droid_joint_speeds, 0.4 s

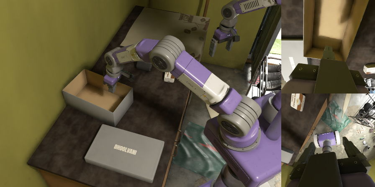R joints -34 30 -24 105 -10 52 19, 438 -96 274, 0 0 -100, 0 -100 0, 94. L joints 21 46 -11 73 -15 43 16, 535 456 158, 14 10 -98, 58 -82 1, 0. Torso joints 280. Camera -306 718 1082, 60 -30 -74, -45 -90 0

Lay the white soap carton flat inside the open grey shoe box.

[0.00, 0.00, 0.00, 0.00, 0.00, 0.00, 0.00, 0.00, -0.08, -0.02, 0.02, 0.10, -0.05, -0.05, -0.04, 0.57, 0.000]
